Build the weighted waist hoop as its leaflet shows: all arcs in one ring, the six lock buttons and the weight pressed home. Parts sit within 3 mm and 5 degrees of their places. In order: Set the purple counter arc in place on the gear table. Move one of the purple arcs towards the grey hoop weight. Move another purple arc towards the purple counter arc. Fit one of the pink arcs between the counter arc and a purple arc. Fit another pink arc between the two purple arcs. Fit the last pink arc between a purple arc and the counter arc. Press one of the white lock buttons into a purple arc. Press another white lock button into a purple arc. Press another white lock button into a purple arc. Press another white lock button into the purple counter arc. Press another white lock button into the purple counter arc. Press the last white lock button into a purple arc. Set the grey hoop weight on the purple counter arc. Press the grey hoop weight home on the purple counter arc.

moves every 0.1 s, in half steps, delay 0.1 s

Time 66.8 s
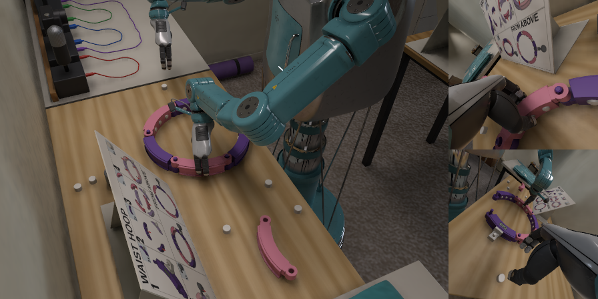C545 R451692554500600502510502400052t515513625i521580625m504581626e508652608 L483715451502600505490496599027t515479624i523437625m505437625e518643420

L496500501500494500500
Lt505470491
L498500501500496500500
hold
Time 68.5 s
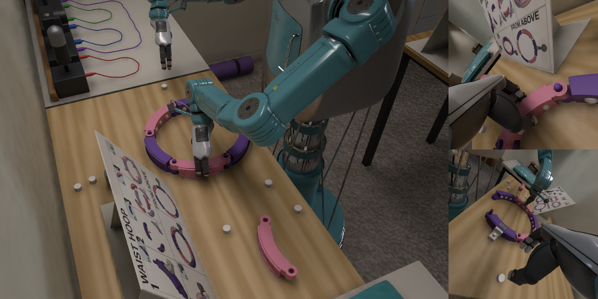C545 R451692554500600502510502400052t515513625i521580625m504581626e508652608 L483716451502600506489495599027t517479624i522437625m505437625e519644419

hold
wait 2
L503504501t501484497i499509497m500505498e496494501
L503504501500502500500t500499500i500501500m500501500e496494501
L501502502t500501500i500499500m500499500
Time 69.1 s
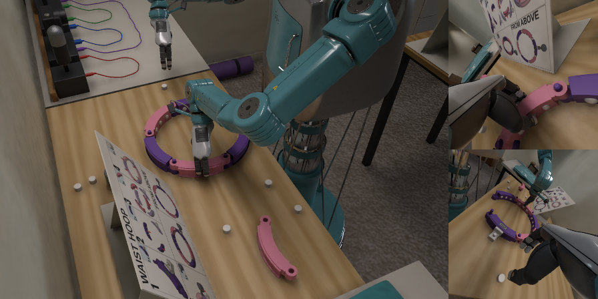C545 R451692554500600502510502400052t515513625i521580625m504581626e508652608 L483716451502600506489495599027t517479624i522437625m505437625e518643420

L501502502500502500500t500499500
L501502502500502500500i500501500
Lt498492499i498504499m500501500
L501500502t499485498i498508498m500504499
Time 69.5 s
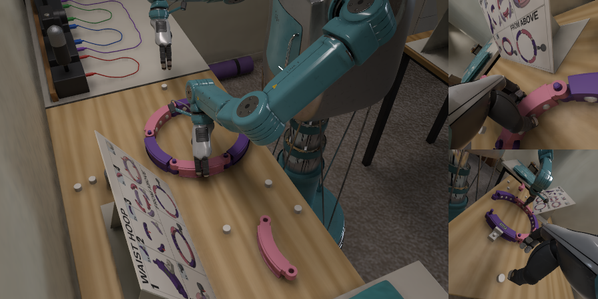C545 R451692554500600502510502400052t515513625i521580625m504581626e508652608 L483716451502600505490495599031t517481625i523435626m504436625e518643420

Lt500479495i498513496m500507498
Lt501478495i499514496
Lt501481496i499513496
Lt500483497i500511497m500506498
Lt500485497i500509497m500505498
Lt500487498i500508498m500504499
L500500500500502500500t500490498i499506498m500503499
Lt500492498m500502499
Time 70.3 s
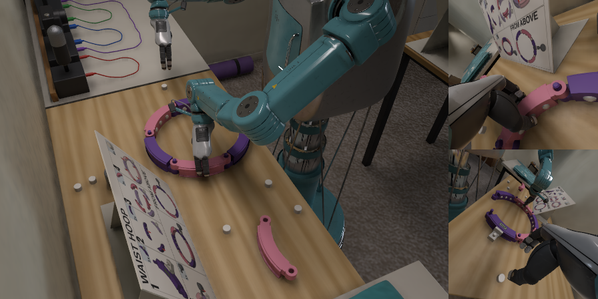C545 R451692554500600502510502400052t515513625i521580625m504581626e508652608 L483716451502600505490495599028t516479625i521435626m504436625e518643420

L501500502500504500500t500493499i500505499
Lt500492499m500503499
L500500500500502500500t500488498i500508498m500504499
L498500501500502500500t500485497i499510497m500505498
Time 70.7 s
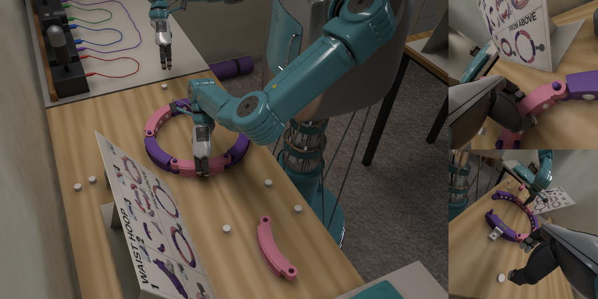C545 R451692554500600502510502400052t515513625i521580625m504581626e508652608 L483716452502600505493495600029t516480625i522435626m504436625e518643419

Lt500486497
Lt500487498i500509498
Lt500488498i500508498m500504499
hold
Lt500489498i499507498
Lt500490498i500506498
Lt500491499m501503499
Lt500494499i500504499m500502499
Lt500498500i500501500m500501500
Lt500501500i499500500m499500500
Lt500501500i500499500m500499500
Lt500502500i500498500m500498500
